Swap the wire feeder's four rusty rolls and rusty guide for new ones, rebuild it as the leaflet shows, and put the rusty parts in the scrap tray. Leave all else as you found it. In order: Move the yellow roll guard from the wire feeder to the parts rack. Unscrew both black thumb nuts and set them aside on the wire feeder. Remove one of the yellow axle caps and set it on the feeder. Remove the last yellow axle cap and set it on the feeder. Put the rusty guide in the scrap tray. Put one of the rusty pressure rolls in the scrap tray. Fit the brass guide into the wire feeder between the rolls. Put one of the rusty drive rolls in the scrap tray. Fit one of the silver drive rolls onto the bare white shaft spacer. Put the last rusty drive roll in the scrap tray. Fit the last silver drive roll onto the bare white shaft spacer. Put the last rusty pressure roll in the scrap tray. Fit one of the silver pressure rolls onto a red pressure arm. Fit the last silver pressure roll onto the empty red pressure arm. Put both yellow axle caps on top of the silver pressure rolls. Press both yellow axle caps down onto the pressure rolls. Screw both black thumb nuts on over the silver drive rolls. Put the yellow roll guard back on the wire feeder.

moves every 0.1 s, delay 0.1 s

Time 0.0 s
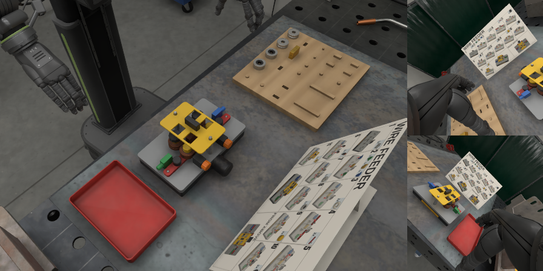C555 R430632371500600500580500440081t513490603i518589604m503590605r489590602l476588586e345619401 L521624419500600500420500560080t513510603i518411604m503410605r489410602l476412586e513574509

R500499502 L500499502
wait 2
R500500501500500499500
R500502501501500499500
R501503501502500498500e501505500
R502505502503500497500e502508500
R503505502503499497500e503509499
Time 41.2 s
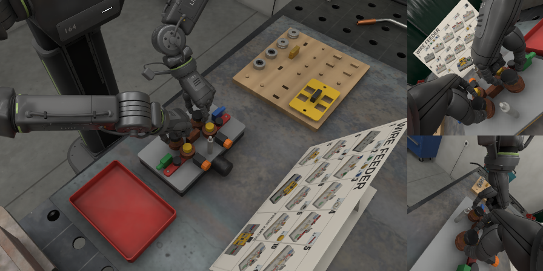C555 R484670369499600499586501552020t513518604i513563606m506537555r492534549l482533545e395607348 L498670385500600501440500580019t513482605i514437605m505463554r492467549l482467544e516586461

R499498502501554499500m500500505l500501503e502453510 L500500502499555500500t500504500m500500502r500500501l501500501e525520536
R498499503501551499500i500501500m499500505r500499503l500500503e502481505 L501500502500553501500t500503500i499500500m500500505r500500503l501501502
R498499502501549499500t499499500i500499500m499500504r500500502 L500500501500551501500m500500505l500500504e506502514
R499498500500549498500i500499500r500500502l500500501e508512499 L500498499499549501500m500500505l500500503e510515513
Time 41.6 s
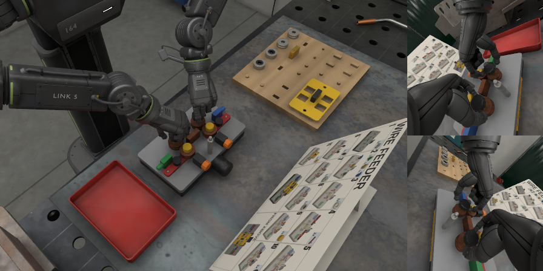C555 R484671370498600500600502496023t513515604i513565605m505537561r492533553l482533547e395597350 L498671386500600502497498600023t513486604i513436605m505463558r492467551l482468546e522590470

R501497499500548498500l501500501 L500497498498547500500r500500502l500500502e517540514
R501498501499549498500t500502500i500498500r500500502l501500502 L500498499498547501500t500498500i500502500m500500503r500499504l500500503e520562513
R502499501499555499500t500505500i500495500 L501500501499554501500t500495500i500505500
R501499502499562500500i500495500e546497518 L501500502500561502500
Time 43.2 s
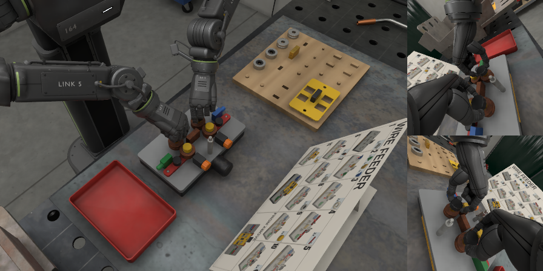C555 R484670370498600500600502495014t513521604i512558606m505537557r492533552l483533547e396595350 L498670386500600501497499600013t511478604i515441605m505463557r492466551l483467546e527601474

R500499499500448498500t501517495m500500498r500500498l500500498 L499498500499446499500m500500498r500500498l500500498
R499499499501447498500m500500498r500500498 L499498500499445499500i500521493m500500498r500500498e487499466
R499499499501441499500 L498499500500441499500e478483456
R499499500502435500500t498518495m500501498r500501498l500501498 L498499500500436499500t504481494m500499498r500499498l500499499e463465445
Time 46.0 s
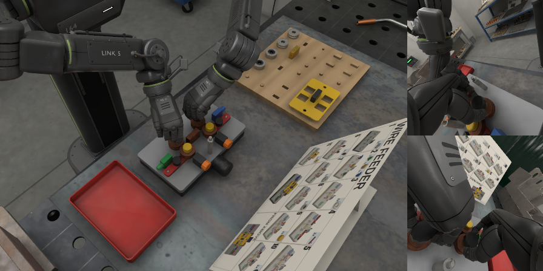C555 R484670370500600500537500407018t513517604i513558605m505536562r491534556l482533550e416591359 L498670386499600500590501544014t514479604i513441605m506463561r491466554l482468549e526616467

Rt502521495i503481494m500500497 Lt501479493m500500497r500500498l501500498
R499499500500497500500i503481493r500500497e499499500 L499499500500496499500m500500497r500500498l501500498
R499499500500488500500t502520495i503479493m500500497l501500498e493497497 L499499500500487499500i503519495r500500498l500500498
R499499500500474500500r500500498 L499499500500474499500m500500497r500500498l500500498
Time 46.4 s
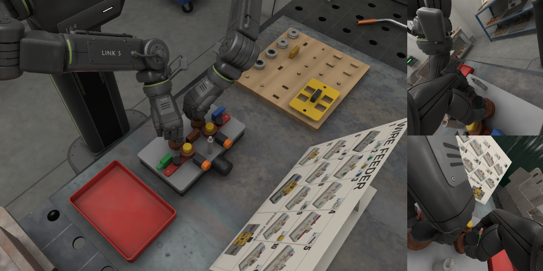C555 R484670370500600500540500408015t513519604i513557605m505536559r491533553l482533547e415591359 L498670386500600500588501548014t514479604i512442605m506463557r492466552l483468547e526616468

R499499500500455499500m500500497r500500498l501500498e468499484 L500499500500455499500
R499500500500442499500r500500498l500500498 L500499500500442499500i503519494m500500498r500500498l500499498
R498500500500438499500 L499499500500438500500t500479494m500500498r500499498
R498500500500440500500t501520494m500500498r500500498l500500498e462510483 L499499501499441501500e495458505
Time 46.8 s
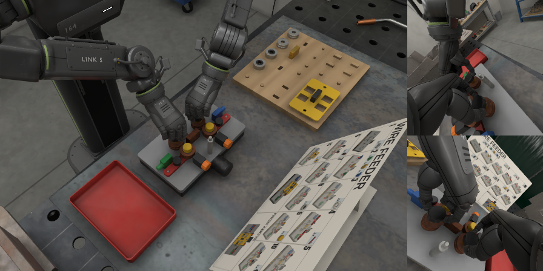C555 R484670370500600500582500443014t514520604i513557605m505536556r492533551l482533545e404591354 L498670386502600501549498587014t514479604i512442605m506463554r492466549l482467544e528606474

R498500500500444500500 L499499501499446501500e496478500
R498500500501448500500 L499499501499449501500m500499499r500499498l500499499
R499500500501451499500t500518495m500501498r500501499l500501499e488507494 L499499500499450500500
R500499500501451499500 L500499500498449500500
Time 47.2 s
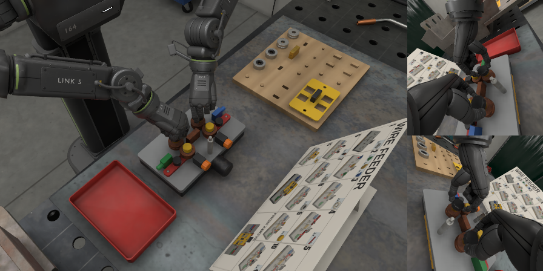C555 R484670370498600500600502500014t514521604i513559605m505537554r492533549l482533544e397591352 L498670386500600501493499600014t513478604i512441605m506463553r492465547l482466543e527600473

R500499500501449498500 L500499500498448499500
R499500499501446499500 L500499500499446499500e488503467
R499500500501440499500t499517495r500501499l500501500 L500499500500440500500e477486455
R499500500502434499500 L500499500500435500500e463468445
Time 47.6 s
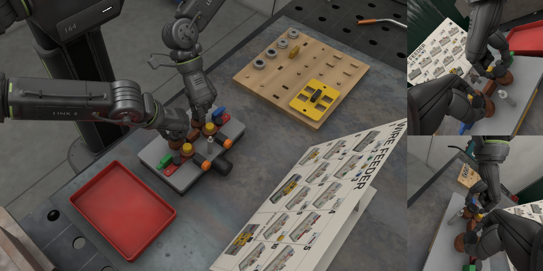C555 R484670370499600499584502555014t515521604i513559605m505537553r492534548l482534543e395606348 L498670386500600500438500578014t514479605i512441605m506462553r492465547l482466543e523601464

R499499501502439499500 L500499501500440499500e457461447
R498499500503452499500t498514496i502481494r500501499 L500499501500453498500t500483495i503517495r500499500l500499500e458464457
R498499501502477500500t499506498i501492498 L500499501500477498500t500493498i501507498
R499500501501501500500t500499500i501500500r500499500 L500499502500501499500t501500500i500499500r500501500l500501500e491486496
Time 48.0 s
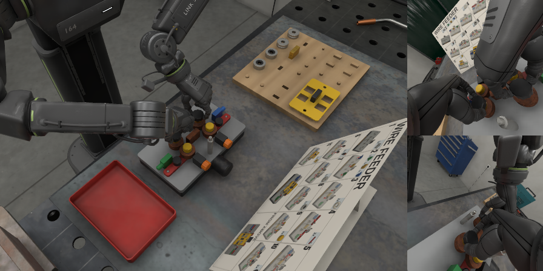C555 R484670370501600501541499591014t514522604i512560605m505537553r492535547l482535543e404615350 L498670386500600500405500533015t513479605i513441605m506462553r492464547l482465543e511589450

R499500501500529501500t501498500i501500500r500499501 L500499502500529500500t500501500i499499500r500501500l500501500e509492517
R499500501499550501500t501498500i501501500 L500499502500551500500t500501500i499498500
R499499501499561500500t501497500i500501500e471465495 L500499502500561500500t500501500i500498500
R500499501500562499500t500495500i500503500 L499499502500562500500t499504500i500495500e529510544
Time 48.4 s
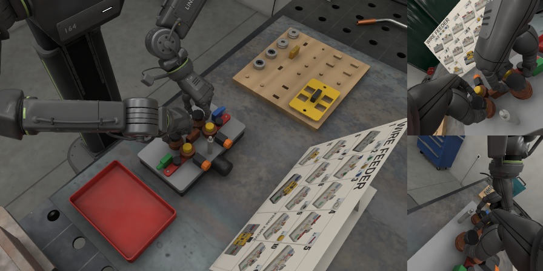C555 R484670369499600499575501566018t515519604i513563606m505537553r492534548l482535543e397609348 L498670386500600500427500568018t514482605i512439605m506462553r492465547l481466543e515587458

R500498502501558498500t499495500m500499504r500499503l500500501 L499499502500559500500t499505499m500501504r500500501l500500501e526514541
R499498502501553499500t498497500m500499506l500498505e505446515 L499499501499554501500i500499500m500500505r500501505l501501504e523518536
R498498503501548499500i499500499m500499506l500499503e506469510 L500499501499551501500t499502500m500500505r500501504
R498498503501547499500i499499500m500500505r500501504e504495503 L500499501499549501500t499500500m500500505e508504517
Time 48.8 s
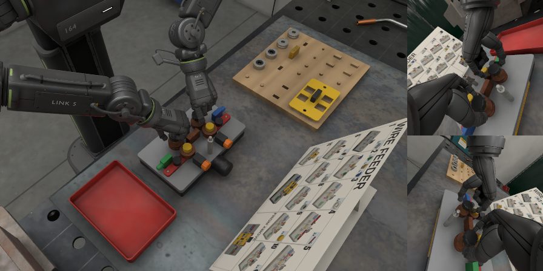C555 R484670370499600500599501511023t514515604i513565606m505536558r492533551l482533547e396593351 L498670386500600501480499598024t513486604i512436605m506463558r492466551l482467546e522591469

R499499501500547499500m500500504l500500501 L500498500499548500500m500501504r500500502e507509511
R500498500500548498500 L499498498498548500500t500499500m500501503l500500501e515533515
R501498500499549499500t499501501i500497500r500500502l501499503 L500498498498548501500t500499500i500501500r500500504l500500503e519557514
R501498501499555499500t499504501i500493500 L501499500499555502500t500495500i500504500
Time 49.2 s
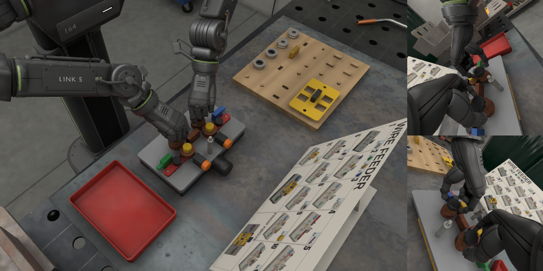C555 R484670370500600501591500459023t513515604i512564606m505536562r492534554l482533548e399594351 L498670385502600501533498595023t513486604i512436605m506464562r492466553l482467548e526598473

R501499501499562500500t499505500e545500518 L501499502499562502500i500504500
R500500501499559500500t500506500i500493500l500500501e547490524 L500499502498559502500t500496500i500504500
R499499501499547500500t500501500i500493500e543482528 L498498501498548502500t500496500i500499500
R499499501499523500500t501504499i500495499e525481521 L498498501498523502500i501500500
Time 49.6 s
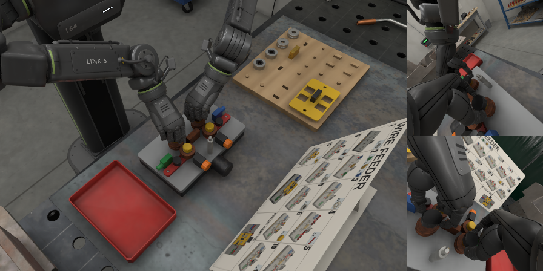C555 R484670369501600500550500413017t511517605i512557606m505536562r492534555l482533550e412592357 L499670386500600500582500557017t513481604i512439605m506464562r492466556l482467550e527614469

R499499501499499500500t503513497i502489496m500500499r500500499l500500499 L498499501499499501500t500497500
R498499501500472501500t503521494i503482493m500500497r500500497l501500498 L498499501500471500500t500496499i501506499r500500499
R498499501500450500500t503523493i503479492 L499500500501449499500t501488497i501514497m500500498r500500498l500500498e504469520
R498498501500439500500m500500497l501500498e456507477 L499499500500439499500t502481494i502520494m500500497r500500497
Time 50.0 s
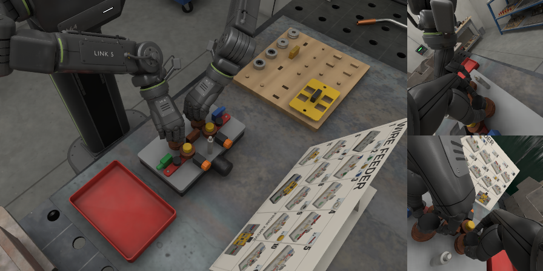C555 R484670370500600500564500423015t513519604i512556605m505536560r492534553l483533548e410589357 L499670386500600501571499571014t512479604i513440605m506464561r492466555l482467549e528612472

R498498501500438499500i504479493m500500497r500500498l500500498e457514477 L498498501499439500500l501500498e494448508
R498499500500442500500t501521494r500500498l500500498 L498498502499444501500t502480494i503519494m500500497r500500498l501500498e495468502
R498499500500446500500t501519494m500500497r500500498l500500498 L498498502499448501500m500500497r500500498e498494498
R499499500500449499500e486502495 L498498501499449501500t502481494r500500498l500500498
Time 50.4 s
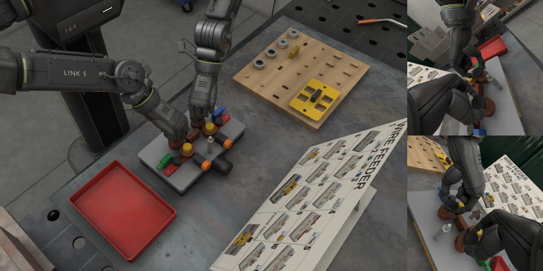C555 R484670370499600500598501479014t513521604i514558606m505536557r492534551l482533546e398591352 L498670386500600502513498599013t511478604i514441605m506464557r492466552l483467547e527600474

R500498501501451499500i502477492m500500497r500500498l500501498e486523489 L499498501498449500500m500500497r500500498l500500498
R500498500501450499500e486551483 L499498500498448499500
R499498500501447499500 L499498500499445499500t504482494i501520494m500500498r500500498l500500498
R498499500501441499500m500501499r499501498l500501499 L498498500500441499500e480489457
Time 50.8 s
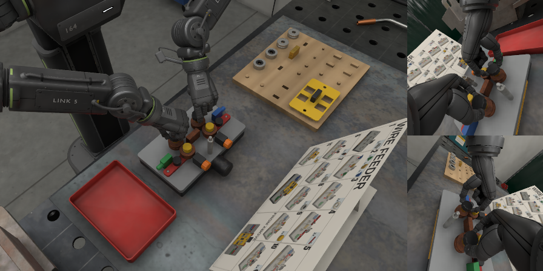C555 R484670370499600499594502534014t514520604i513557606m505536554r492534549l482534544e394602348 L498670386500600500457500591013t511478604i514441605m506464554r492466550l482467545e526602469

R498499500502434499500 L499499500500435499500m500499499r500499498l500499499e466470445
R498498500503435499500 L499498500500436499500e455459442
R498498500503446499500 L499498500500446498500e455461451
R498498500502466499500t499510498i501487497 L499498500501466498500t501489498i502511498e465472467
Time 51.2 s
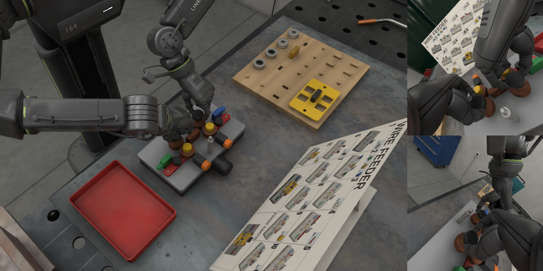C555 R484670370500600500551500586014t514521604i513558606m505537553r491535548l482534543e402615349 L498670386499600499410500544014t513479604i512441605m506463553r492465548l482466544e514591453

R498498501501491500500t500501500i500498500 L500498501501491499500t500499500i500501500r500501500
R498498501500518500500t500498500i501500500e489493496 L500498501501517499500t501500500i500499500m500501500l500501500e501490508
R499499500500543501500t500498500i501500500 L500499501501542500500t501500500i500498500
R499499501500558500500t501497500i501500500e469469493 L499499501500558500500t501501500i500497500
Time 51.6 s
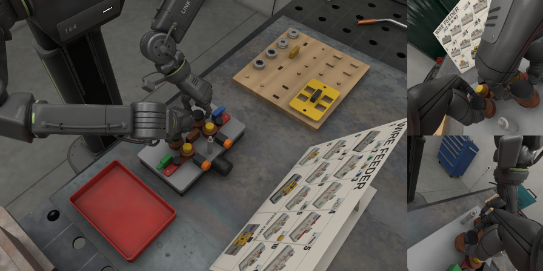C555 R484670369500600500556500583017t514520604i513562606m505537553r491535548l482534543e400614348 L498670385500600500413500549017t513481604i512440605m506464554r492466548l482467544e511586453

R499499501500563500500t500497500i500500499 L499499502500563500500t500501500i500497500e531509545
R500499502500561499500t500495500i500503499m500499503r500500501l500499502 L500499503500561500500t499502499i500497500
R499499502501557499500t499496500i499503499m500499506r500499505l500499503e499450510 L500499502499557500500i500500499e525517539
R498498503501553499500m500499506e501471507 L500500502499555501500t499503500i501500500m500500504r500500503l500500501
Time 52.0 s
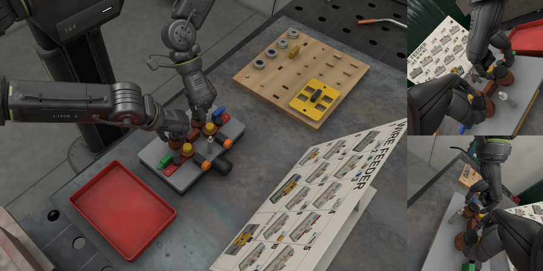C555 R484670369499600499596501528022t514515604i513565605m505536556r491534549l482534545e395599349 L498670386501600501463499593020t513483604i512437605m506464553r492466548l482467544e520589466

R498498503501551499500i499500500m500500505l501498503e502496502 L500500502499553501500i500499500m500500505l500500503e509505519
R499498502500550498500t499500500m500501504r500500502 L500499500499550501500t500502501i500499501m500500505r499499504l500500503e508509513
R501498500500550498500i500499500r500500502l501499502 L500498498499548500500m500500504r499499503e515533513
R501498500499549498500i500499500r500500503l500501503 L500498498498547501500t500499500m499499504r500500504l500500504e520557514
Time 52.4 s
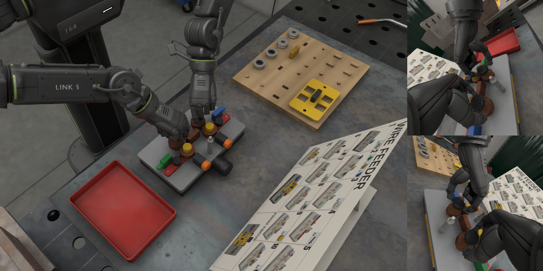C555 R484670370499600500596501473024t513514604i512565605m505537562r492534553l482532548e396598350 L498670386501600501519499598023t512486605i512436605m506464559r492466552l482467547e524592472

R502498501499554499500t499504500i500495500l500501502 L501499500499553501500t500494500i500505500
R501499501499561500500t500504500i500495500e544498517 L501499502499561502500i500506500
R500499501499559500500t500504500i500495500 L500498502499559502500m500500501
R499499500499549500500t500503500i500495500e539498518 L498498501499549502500t500496500i500501500
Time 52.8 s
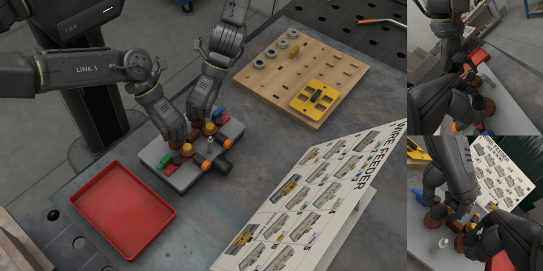C555 R484670370500600501562500421019t512517604i513560605m505537562r491534556l482533550e407597353 L499670386501600501573499569017t512480605i512439606m505463562r492466555l482467550e528611471

R498499501499526500500t501499500i500495500 L498499501499526502500t500496500
R499499501499501500500i500494500 L498499501499502501500t500499499i500504499
R499500501499474501500t501502500i500497499e483499492 L498500501500474500500t500491498i501512498m500500499r500500499l501500499
R498500501500451501500t501511498i502490497m500500499r500500499l500500499 L499500501501451499500t501483495i503519495m500500497r500500497l501500498
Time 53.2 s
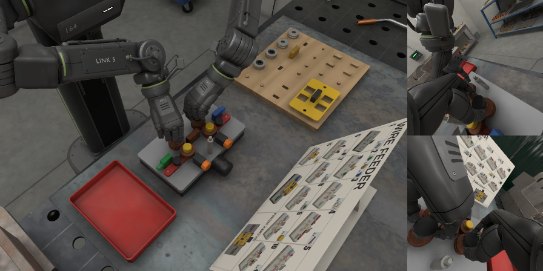C555 R485670370500600500551499414018t513516604i512557606m505537562r491534556l482533550e411597355 L498670386499600500582500558015t512480604i512440605m505464562r492466555l482467550e527614470

R498499501500440500500t501519496i503483494m500500497r500500497l500500498e458499484 L499499501500439499500t502479493i503522493e501455518
R498499501500439499500t501521494i504479492l501500498 L499499501499439500500m500500497l500500498
R498499501500441499500t500519495m500500497l501501498 L498499502499443500500t503480494m500500497r500500498l500500498e493461501
R498499500501444500500i503478492m500500497r500500498l501501498 L498499502499446501500r500500498e497487498
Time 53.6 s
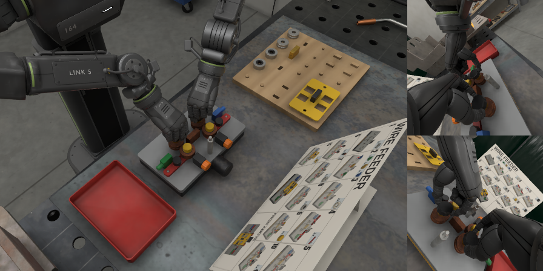C555 R484670370500600500593500463014t513520604i514557605m505537559r492534553l482533548e398597351 L498670386501600501529499596013t513478604i512441605m505464558r492466552l482467547e527600474

R498499500501446500500i502479492r500500498 L498499501499447501500m500500497r500500498l500500498
R499499500501448499500m500500497r500500498l500500498 L499498501498447500500
R499499500500448498500 L499498500498446499500m500500498r500500498l500499498
R499499500501447499500t502516496i502478493m500500498r500500498l500500498 L499498500499445499500m500500498r499500498e489501469
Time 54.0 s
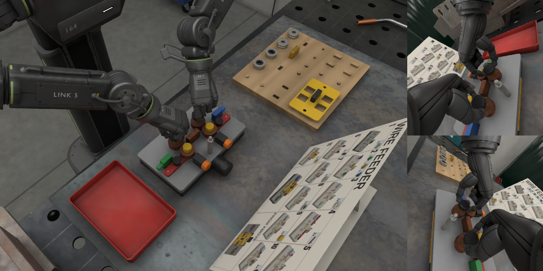C555 R484670370499600499598501521014t513521604i515558605m505537556r492534551l482534546e394598349 L498670386500600500471499596013t513478604i512441605m505463555r492466550l482467545e526601471

R499499500501443499500m500500498r500500498e509547494 L499499500500442499500e480487459
R499499500502436500500 L499499500500436499500e465469446
R498499500502436499500 L499498500500437499500m500499499r500499499l500499499e455460444
R498499501503446499500m500501499r500501499l500501499 L499498501500447498500e454462451
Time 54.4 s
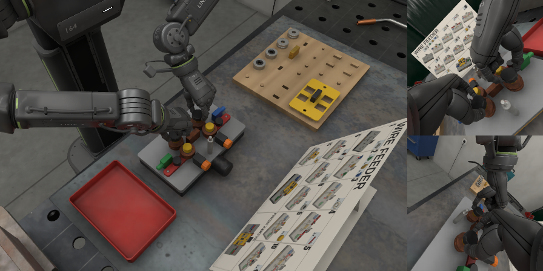C555 R484670370499600499564502577014t515521604i514559606m505537554r492534549l482534544e399611348 L498670386499600500418499557013t512478604i512441605m505463553r491466548l482466544e517594457

R498499501502462499500 L499498501501462498500e463473465
R498499501501479500500 L499498501501479499500
hold
Ri502477492r500501499l500501499 Lr500499499
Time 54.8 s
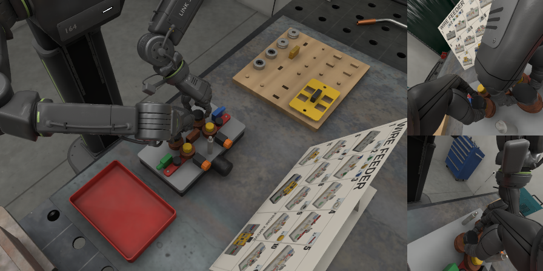C555 R484670370500600500535500594014t514521604i514559606m505538553r492535548l482535543e406615350 L498670386500600500404500527014t512479604i512442605m505462553r492466548l482465543e508587449

hold
hold
R499499501
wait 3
R499499500500509500500t501510497i502485496 L500499501500508500500t501486496i502514496r500499500
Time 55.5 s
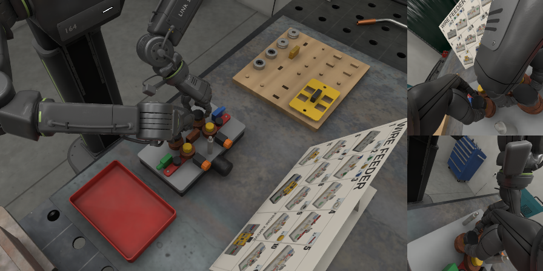C555 R484670370500600500534500594015t513521604i513558606m505538553r492535547l482536543e406615350 L498670386500600500404500527014t512479604i512442605m505462553r492465547l482465543e508587448

R499499500500520500500t500503499i500496499 L500499501500520500500t500497499i500503499r500499500
R499499499500540500500t500499500i500501500e473488491 L500499501500539500500t500501500i500499500r500501500e517496525
R499499499500555500500t500499500i500501500 L500499501500555500500t500501500i500498500r500501500
R499499500500563500500t500498500i500501500e470463495 L499499501499562500500t499501500i500498500e530506544
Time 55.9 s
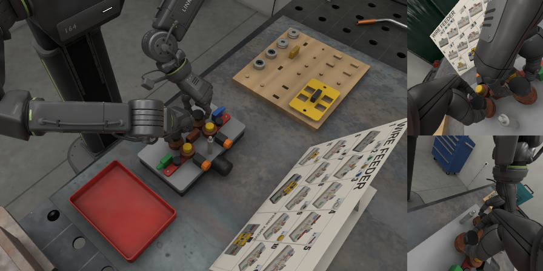C555 R484670369499600499564501577017t513520604i513562606m505538553r492535547l482536543e399612348 L498670385500600501418500557017t513481605i512440605m505462553r492465547l482465543e512586455

R499499501501562499500t500497500i500501500 L500499502499562500500t499502500i500498500e531513546
R499498502501558498500t500495500i500503499m500499502r500500501l500500501 L500499502499558500500t499505500i500496500m500501502r500500501l500500501e529520542
R498498503501553498500m500499505r500498503l501498503e504452513 L500499502499554500500t500504500i501497500m500500505r500501505
R498498504501550499500i500502500m500498506r500499505l501498505e505478507 L500500502499551501500m500500505r500501504l501502503
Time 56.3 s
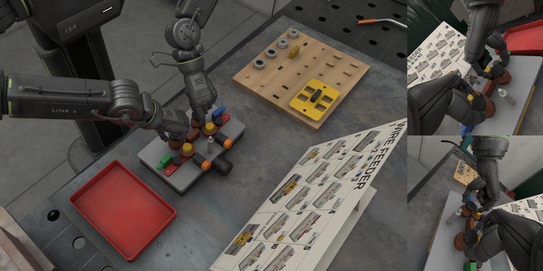C555 R484670369499600499598501520022t513516604i513564605m505537555r492535548l482535544e395595350 L498670386501600501471499596023t512485605i512436605m505463555r492466549l482465544e521590468

R498499503501549499500m500499506r500499503l500499503e505501501 L500500502499549501500m500500505l501503504e506503514
R500498501500549498500i500499500m500500504r500500502l500500501 L500498499499548501500m500500504r500500502l500502504e512522514
R501498499500549498500m500501503r500500502l500500501 L500498498499548500500m500500504l500500503e519548515
R502498500499551499500t500504501i500496500r500500504l500499503 L500499499499550501500t500495500i500503500r500500504l500500503e519565510
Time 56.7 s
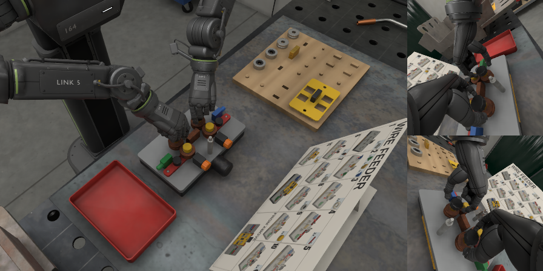C555 R484670370500600500594500467023t513515604i513564605m505537561r492534552l482534547e397595351 L498670385501600501525499597024t513486604i513436605m505463561r492466552l482467548e525595472

R502499501499558500500i500495500m500500501 L501500502499558501500i500505500
R501499501499562500500t500504500e547494521 L500499502499562502500t500495500
R499499501499555500500t500505500i500495500e546485526 L499499502499556502500t500496500i500504500
R498499501499538500500t500501500i500495500e536478526 L497498501499539502500t500496500i500501500
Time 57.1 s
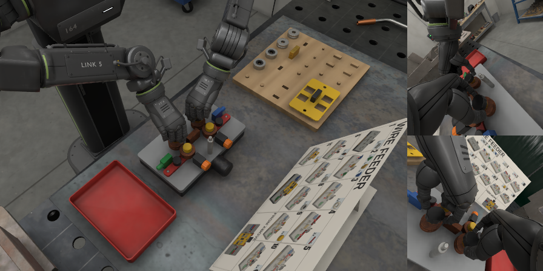C555 R484670370500600501556500417018t512517605i513559605m505537562r492534556l482533550e410594356 L499670386501600500578499563017t513480605i513439605m505463562r492466556l482468550e527613470

R499498501499513500500i500495500 L498499501499513501500t500496500
R499499501499488500500t501507499i500496499 L498499501500487500500t500495499i500506499l500500499
R499499500500462500500t502515496i502488496m500500498r500500498l501500499 L499500500500461499500t500488497i501514497m500500498r500500498l500500498
R498499500500445500500t503523493i503481493m500500497l501500498 L499499500500444499500t502481494i503521494m500500497l501500498e503464520
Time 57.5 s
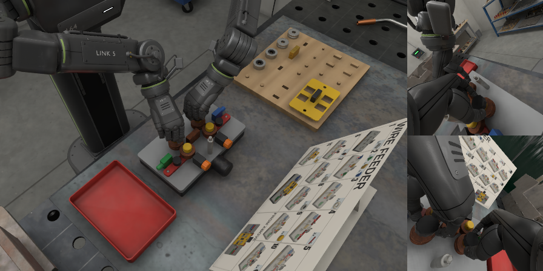C555 R484670370500600500557500418016t512519605i513557605m505537562r492534555l482533549e411590358 L499670386500600500577499564014t512479605i513440605m505463562r492466555l482468550e528613471

R498498500500439500500t502523493i503480493r500500497 L499499500499439500500t502480493i503521493r500500497l501499498
R498498500500440500500m500500497l501500498e461512481 L498499501499441501500t502479493i503521493m500500497l501499498e494454505
R499499500500443500500t500521494r500500498l500500498 L498499502499445501500r500500498e496478500
R498499500500446499500t500520494m500500497r500500498 L498499501499448501500m500500497r500500498l500500498e499499497
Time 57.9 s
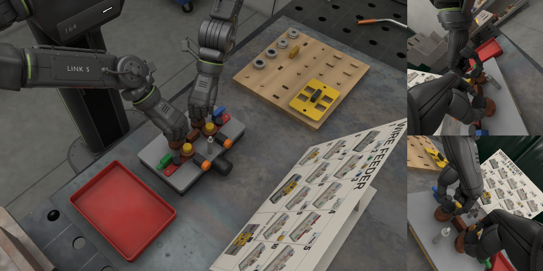C555 R484670370499600500595501470014t514521604i512558605m506537558r492534552l483533547e399592352 L498670386501600501522499598013t512478604i514441605m505463558r492466552l483467547e527600474

R499498500500449499500r500500498l500500498e487511493 L499498501498449500500r500500498l500500498
R500498499500450499500 L499498500498448500500
R500498499501448499500t499519494i504478493m500500498r500500498l500501498 L499498500499445499500t505480494m500500498r500500498l500500498
R499498499501444499500 L499498500499443499500e486495464
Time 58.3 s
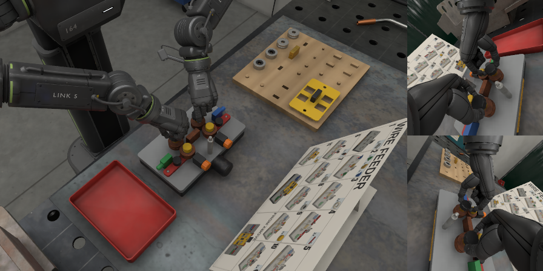C555 R484670370499600499596502527014t514521604i512558605m506537556r492534550l482533545e395598349 L498670386500600500465500594013t511478604i514441605m505463556r492466550l482467545e526602471

R499498500502437499500 L499499500500438499500e473478451
R499498500502433499500t498519494m500501498r499501498l500501499 L499499500500434499500m500499498r500499498l500499499e460462443
R499498501503440499500 L499498500500440499500e455460446
R499498500503454499500t499515496i502482495 L500498500500454498500t503483495i501517495e458465458
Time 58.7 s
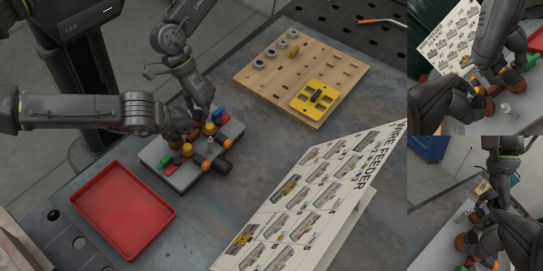C555 R484670370500600499557501582014t513522604i514559605m506538553r491534548l482534543e400613349 L498670386499600500413499550014t512478604i514441605m505462553r492466548l482466543e516593455

R499498500502479499500t500506499i500493499m500499501r500500501 L500498501500479499500t501493499i500506499m500501501r500500501
R499498500501504500500t501499500i500500499l500499501 L500498501501503499500t501500500i500499500l500501501e491486497
R499499501500531500500t501498500i500501500r501499501 L500498501501531500500t501501500i501498500r500501501e509493517
R499499501500552501500t501497500 L500499501501551500500t501501500i501498500
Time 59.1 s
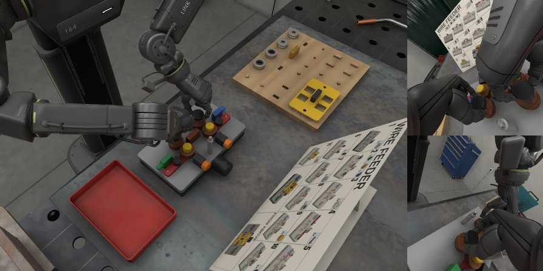C555 R484670369500600500550500587016t513521604i514562605m506537554r492534549l482534544e402614349 L498669385500600500410500543017t512481605i513440605m505463554r492466549l482466544e511587452

R499499501500562500500t501497500i500501500 L499499502500561500500t500501499i501498500
R500499502500563499500t500494500i500502500m500500501r500500501e480454501 L499499502500562500500t499503499i500497500e529510544
R500498503501559499500i500502499m500500504r500500502l500500501 L500499502499559500500i500498500e526515541
R499498503501555499500t499497500i499502500m500500505r499501504e503454511 L500500502499556500500t499504500m500500502r500500501l500500501e522516535
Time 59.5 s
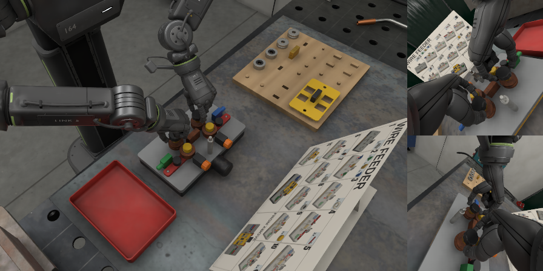C555 R484670369499600499594501535022t514516604i514564606m506536556r492534550l482534544e394601348 L498669386500600501456499590021t512484604i514437605m505463554r492466549l482467544e519588465

R498498503501552499500i499500500m500500505r499500503l501499504e502480505 L500500502499554501500t500502500i499500500m500500505r500500502l501501502
R498498502501551499500m500500504r500500503 L500500502500552501500m500500505r499499504l500500504e508505515
R500498500500551498500r500500502l500500503 L500498499499550500500i499499500m500500505r499500503l500500503e512521514
R501498500499550498500r500500502l500500502 L500498498498549500500r500500503l500500502e518547514
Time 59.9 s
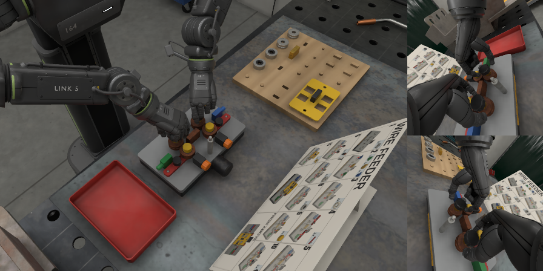C555 R484670370499600501598501479023t513514604i513564605m506536561r492534554l482533548e396596350 L498670386501600502513498599023t512485604i513436605m505463560r491466552l482467548e523591471

R501498501499552499500t500505500i500495500m500500501r500500502l500500502 L501498499498551501500t500496500m500500503r500500503l500500502e519566511
R501499502499559500500 L501499501499559502500
R501499501499562500500t500505500i500494500e545498518 L500499502500562502500t500496500
R500499501499554500500t500504500i500494500 L498499502499554503500t500497500
